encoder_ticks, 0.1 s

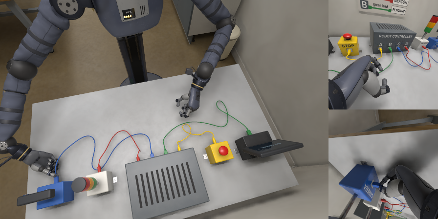R joints 16 58 -14 45 121 -61 89, 542 -573 46, 82 57 -1, -1 0 -100, 0, tips 14 39 124, 16 56 126, 7 44 72, -10 41 64, -22 39 58. L joints 34 43 -58 107 51 -36 58, 499 41 79, -12 -68 -72, -99 17 0, 14, tips 17 -27 106, 17 -68 108, 6 -44 74, -10 -40 66, -21 -40 59. Torso joints 781. Base. Camera 743 -163 826, -34 18 -92, 42 91 2
2231,2708,1889,2565,3421,1349,3063,0,14,39,124,16,56,126,7,44,72,-10,41,64,-22,39,58,2436,2538,1392,3268,2629,1641,2706,14,17,-27,106,17,-68,108,6,-44,74,-10,-40,66,-21,-40,59,781,0,0,2048

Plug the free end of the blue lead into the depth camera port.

2240,2705,1885,2570,3415,1357,3072,0,16,49,121,18,45,122,7,44,69,-10,41,61,-21,39,57,2437,2538,1391,3265,2632,1642,2703,14,17,-27,106,17,-68,108,6,-43,74,-10,-40,67,-21,-40,59,781,0,0,2048
